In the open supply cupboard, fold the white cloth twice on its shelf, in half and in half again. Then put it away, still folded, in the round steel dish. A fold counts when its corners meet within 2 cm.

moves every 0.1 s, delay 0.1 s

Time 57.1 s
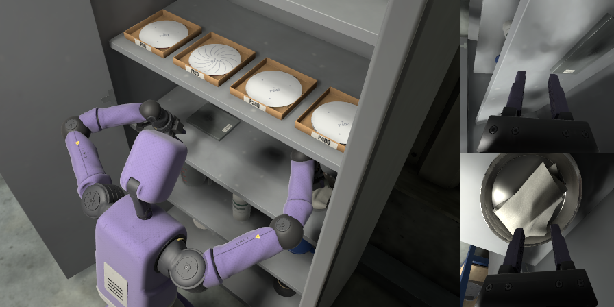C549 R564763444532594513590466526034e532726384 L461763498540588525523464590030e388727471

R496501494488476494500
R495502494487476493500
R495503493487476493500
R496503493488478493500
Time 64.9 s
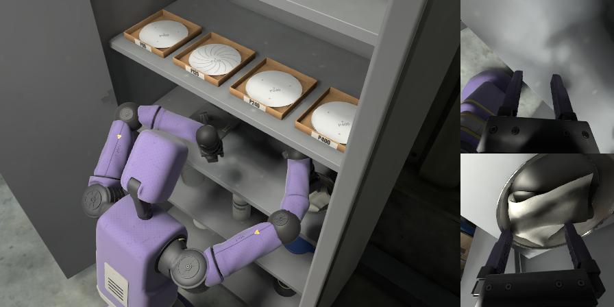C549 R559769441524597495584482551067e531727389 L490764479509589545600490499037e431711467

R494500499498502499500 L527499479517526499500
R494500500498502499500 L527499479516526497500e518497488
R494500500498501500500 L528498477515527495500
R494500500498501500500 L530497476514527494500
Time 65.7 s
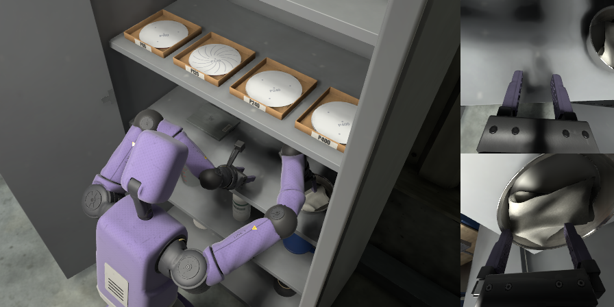C549 R556769441526596487586483549067e529727393 L516763458561558554566501425037e445710459

L526502477508515486500
L526501477508515485500
L525501477507515484500
L525502477506514484500
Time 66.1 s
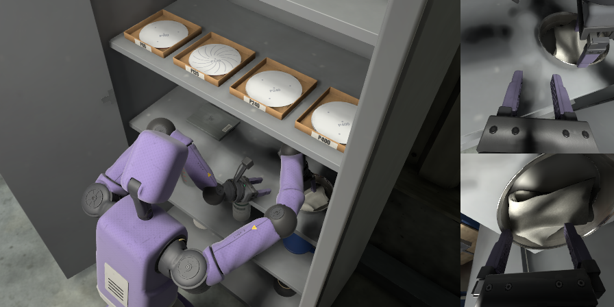C549 R556769441526596486586483549067e529727393 L529764448583537543546501411037e453716457

L525502478505514484500
L523501479504513485500
L513501488503508491500
L503499497501503496500
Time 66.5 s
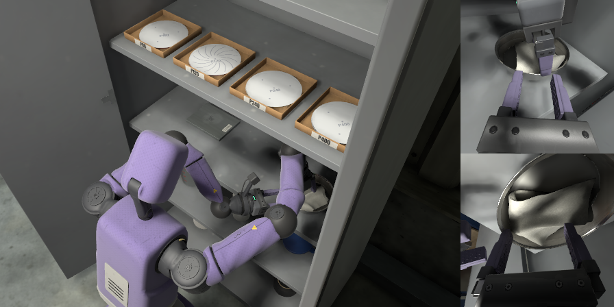C549 R556769441526596486586483549067e529727393 L541766437596514526526500403037e460727455

hold
hold
hold
hold
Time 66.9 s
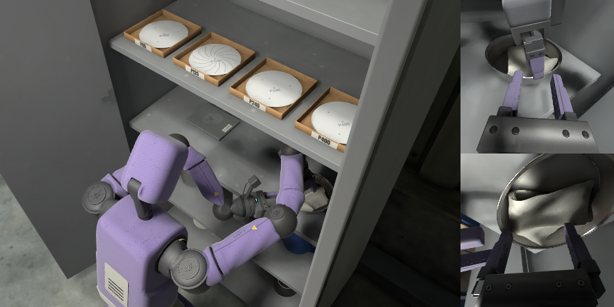C549 R556769441526596486586483549067e529727393 L542766436597510523523500403037e460728455

L498499501
L497499502e500500500
Le500500500
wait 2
L505499501
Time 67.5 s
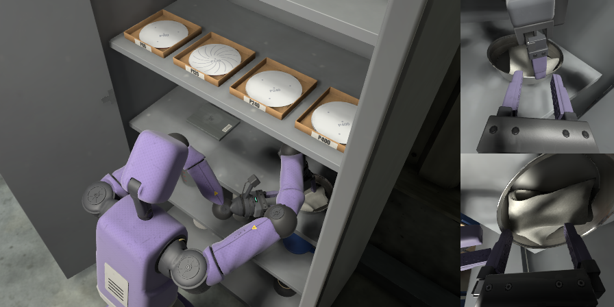C549 R556769441526596486586483549067e529727393 L541766437597510523523500403037e460728455

L511500502
L512501502e504513499
L512501502e503516501
L512502503e504515499
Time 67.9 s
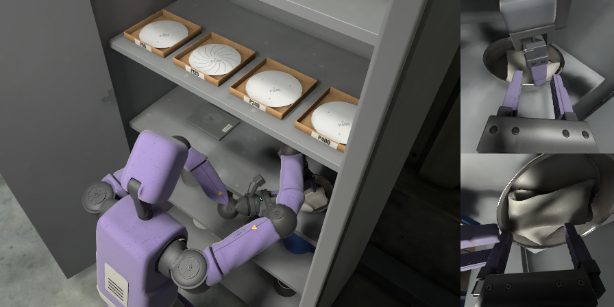C549 R556769441526596486586483549067e529727393 L546766438597510523524500403037e462730454

L511502502e504514498
L509502502e503512498
L506502502e503511498
L502501501
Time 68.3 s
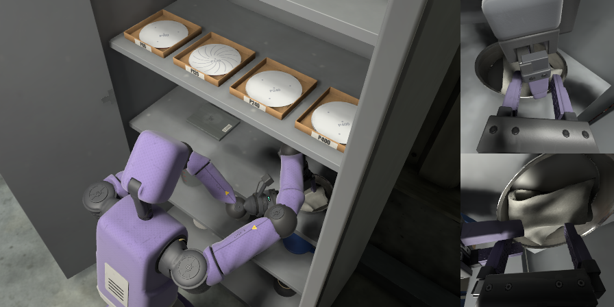C549 R556769442526596486586484549068e529727393 L551767439597510523524500403037e463736454

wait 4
L498499499
hold
hold
hold
R498498499
R498496499
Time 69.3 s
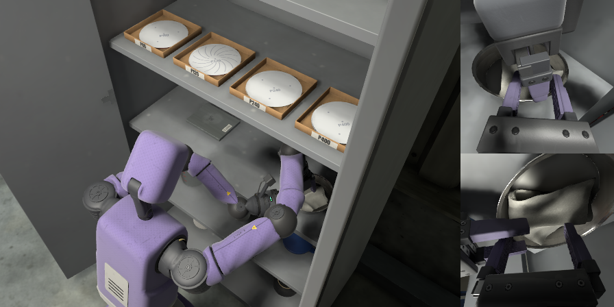C549 R556769442526596486586484549067e529727393 L552768439597510523524500403037e463737453

R497495499
R497494499
R497492499
R497491499
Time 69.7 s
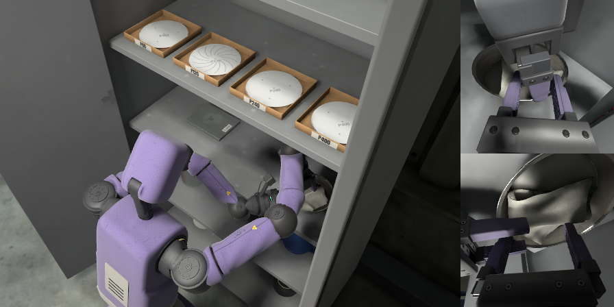C549 R556768442527595487586483549068e529727393 L552767439597510523524500403037e463737453

R497491498 L498503499
R497490498
R496489498
R496489498
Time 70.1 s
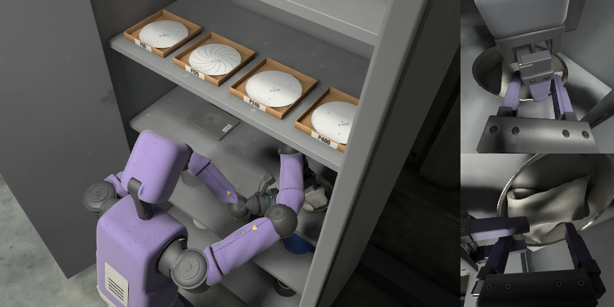C549 R556767442528595487585482549068e529726392 L553766439597509524524500403037e463736453

R496489499
hold
R498499499500500500500 L498499500500500500500
R497500499499500501500
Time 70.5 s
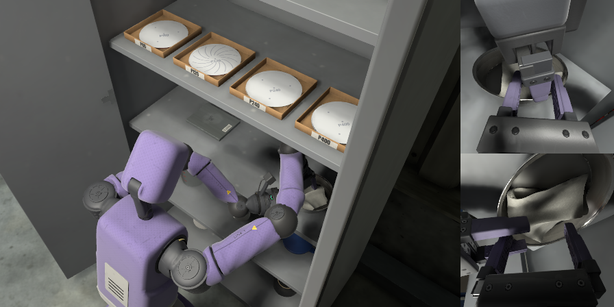C549 R556767442529595488585480549068e529726392 L553766439597509524524500403037e463736453

R497500498498500503500
hold
hold
hold
R497499499499500502500 L498501499
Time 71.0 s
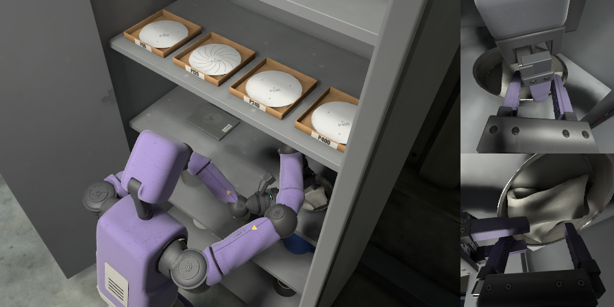C549 R556767442528595487585481549067e529726392 L553766439597509524524500403037e463736453

L498503499
L499504499
L499505500
R497497499503500503500 L499505500
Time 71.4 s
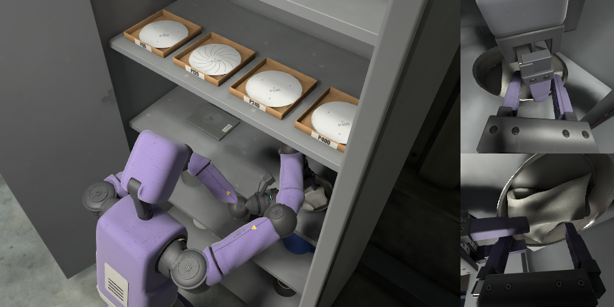C549 R556767441527595487586482549068e529726393 L552766439597508524524500403037e463737453

R497496499507500505500
R498495498509500506500
R498494498509500507500
R497494498508500507500
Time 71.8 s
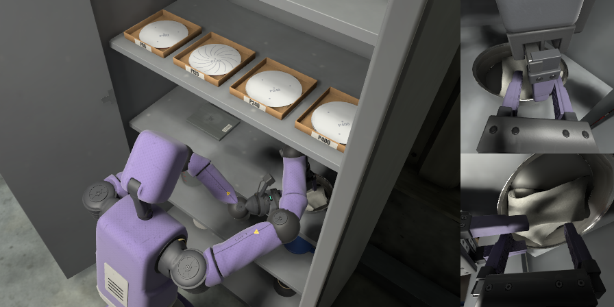C549 R556768442523597496586481547068e531727388 L552767439597508524524500403037e463737453

R497495498508500506500
R498495498508500506500
R498495497507500506500
R497496498504501504500
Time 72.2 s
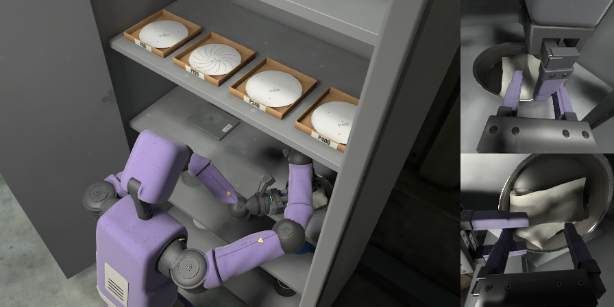C549 R556767441516598510587481545068e533728382 L552767439597509524524501403037e463737453

R498499499501501502500
R498500499
hold
R498499499500500500476 L497499499
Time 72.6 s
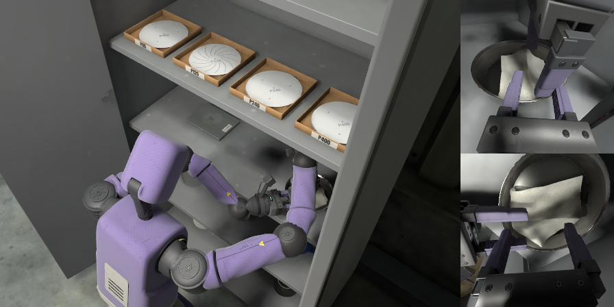C549 R556766441512598514588483544068e534729381 L553768439597509524524500403037e463737453

R499497501499501498500 L489497498
R499494502498502495500 L480496496
R499493502497502494500 L476495495
R499494501498504495500 L477495495
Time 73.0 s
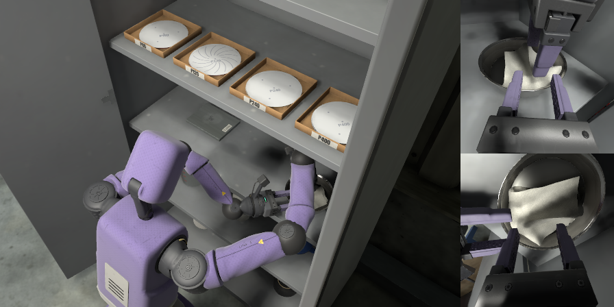C549 R556765442517598511588480543044e533728382 L547767438597509524524500403037e462736455

R498496502502513496500 L478493500500502500500
R498497502505522497500 L478491504500505500500
R497498502506525497500 L477489507500506499500
R497499502507526497500 L477489508500506499500
